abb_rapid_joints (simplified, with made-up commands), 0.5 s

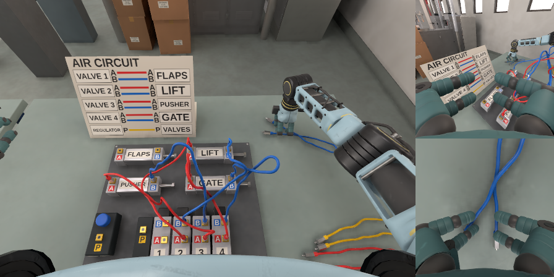R joints 56 22 -58 38 53 -77 -160, 587 -296 836, -1 -8 -100, -99 13 0, 25, tips 19 -21 109, 19 21 109, -19 21 109, -19 -18 127. L joints 2 135 -61 114 51 73 124, 374 401 1164, 67 -71 -21, -73 -68 1, 26, tips 19 21 109, 19 -21 109, -19 -21 109, -19 21 109. Torso joints 791. Base. Head 0 57. Camera 123 1 1478, 54 0 -84, 0 -100 0
T_ROB_R: MoveAbsJ [56.3,21.5,-58.0,37.7,52.8,-77.4,-160.0], v10, fine, tool0;
T_ROB_R: g_MoveTo 25.4;
T_ROB_R: Set_thumb [18.6,-20.6,109.1];
T_ROB_R: Set_index [18.6,20.9,109.1];
T_ROB_R: Set_middle [-18.6,21.3,109.1];
T_ROB_R: Set_ring [-18.6,-18.5,127.2];
T_ROB_L: MoveAbsJ [1.9,135.0,-61.4,114.1,51.0,73.3,123.8], v10, fine, tool0;
T_ROB_L: g_MoveTo 26.4;
T_ROB_L: Set_thumb [18.6,21.1,109.2];
T_ROB_L: Set_index [18.6,-21.5,109.2];
T_ROB_L: Set_middle [-18.6,-21.2,108.7];
T_ROB_L: Set_ring [-18.6,21.2,109.0];
Set_torso [791.1];
Set_base [0.0,0.0,0.0];
Set_head [0.0,57.1];

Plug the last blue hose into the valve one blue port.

T_ROB_R: MoveAbsJ [53.1,28.2,-57.5,54.8,52.5,-83.4,-152.1], v150, fine, tool0;
T_ROB_R: g_MoveTo 25.9;
T_ROB_R: Set_thumb [18.6,-20.7,109.2];
T_ROB_R: Set_index [18.6,21.7,108.7];
T_ROB_R: Set_middle [-18.6,22.0,109.4];
T_ROB_R: Set_ring [-18.6,-22.1,131.0];
T_ROB_L: MoveAbsJ [1.8,134.9,-61.4,114.0,51.0,73.3,123.8], v10, fine, tool0;
T_ROB_L: g_MoveTo 26.6;
T_ROB_L: Set_thumb [18.6,21.7,109.2];
T_ROB_L: Set_index [18.6,-22.4,108.9];
T_ROB_L: Set_middle [-18.6,-21.0,108.7];
T_ROB_L: Set_ring [-18.6,21.6,109.0];
Set_base [0.0,0.1,0.0];
Set_head [-0.1,57.0];
